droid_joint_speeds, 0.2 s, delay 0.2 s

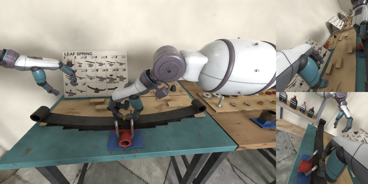R joints 135 47 -88 127 92 -52 11, 577 24 100, 2 7 -100, 31 95 7, 3, tips 25 42 133, 27 74 136, 9 56 81. L joints -24 105 71 110 116 -46 -20, 719 298 169, 17 -20 -97, -63 73 -26, 57, tips 21 -19 153, 30 -97 155, 6 -96 155. Torso joints 276. Base. Head -4 31. Camera 269 -6 399, 85 -6 -52, -7 -100 0

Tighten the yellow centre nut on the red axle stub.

[0.00, 0.00, 0.00, 0.00, 0.00, 0.00, 0.00, 0.97, 0.000, -0.027, 0.010, -0.002, 0.022, 0.010, 0.000, 0.000, 0.000, 0.00, 0.00, 0.00, 0.00, 0.00, 0.00, 0.00, 0.52, 0.000, 0.000, 0.000, 0.000, 0.000, 0.000, 0.000, 0.000, 0.000, 0.000, 0.000, 0.000, 0.00, 0.00, 0.00]
